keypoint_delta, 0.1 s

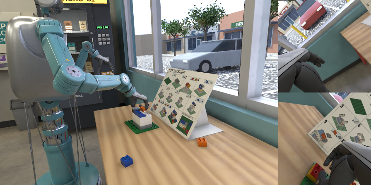R -13 340 917, 1 100 0, 90 0 43, 6, tips 18 32 107, 18 63 109, 6 43 74. L -261 142 1290, 0 100 0, -88 0 -47, 96, tips 15 12 123, 21 -106 124, 4 -106 125. Base. Camera 385, -2 24 97, 100 7 0

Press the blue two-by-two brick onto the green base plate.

R500500500505500502497500498t500500500i500499499m500501500 L500500500 B500500500
